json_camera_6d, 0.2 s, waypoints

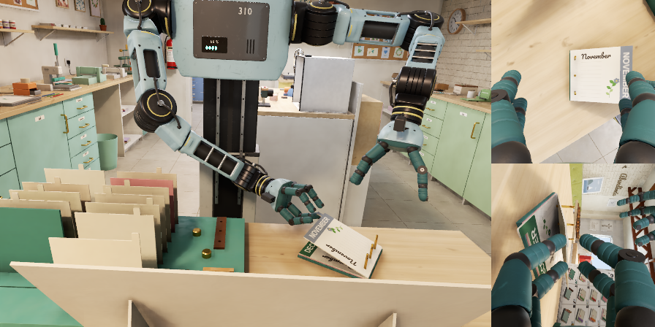R 164 117 818, 73 36 -59, 15 -92 -37, 13, tips 19 -15 131, 19 15 131, -19 14 131, -19 -14 131. L 295 46 691, -27 96 -4, -84 -21 50, 112, tips 18 66 131, 19 -66 131, -19 -66 131, -19 66 131. Base. Camera 441, 4 -94 -33
{"right": {"position": [0.164, 0.117, 0.818], "rotation": [0.670, -0.182, 0.720, 0.151, -0.916, -0.372], "gripper": 0.013, "thumb": [0.019, -0.015, 0.131], "index": [0.019, 0.015, 0.131], "middle": [-0.019, 0.014, 0.131], "ring": [-0.019, -0.014, 0.131]}, "left": {"position": [0.295, 0.046, 0.691], "rotation": [-0.471, -0.165, -0.867, -0.841, -0.214, 0.497], "gripper": 0.112, "thumb": [0.018, 0.066, 0.131], "index": [0.019, -0.066, 0.131], "middle": [-0.019, -0.066, 0.131], "ring": [-0.019, 0.066, 0.131]}, "base": [0.000, 0.000, 0.000]}

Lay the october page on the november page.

{"right": {"position": [0.138, 0.105, 0.825], "rotation": [0.649, -0.170, 0.742, 0.166, -0.920, -0.356], "gripper": 0.013, "thumb": [0.019, -0.014, 0.131], "index": [0.019, 0.015, 0.130], "middle": [-0.019, 0.015, 0.130], "ring": [-0.019, -0.014, 0.131]}, "left": {"position": [0.295, 0.046, 0.691], "rotation": [-0.471, -0.164, -0.867, -0.841, -0.214, 0.497], "gripper": 0.112, "thumb": [0.018, 0.066, 0.132], "index": [0.019, -0.066, 0.131], "middle": [-0.019, -0.066, 0.131], "ring": [-0.019, 0.066, 0.131]}, "base": [0.000, 0.000, 0.000]}
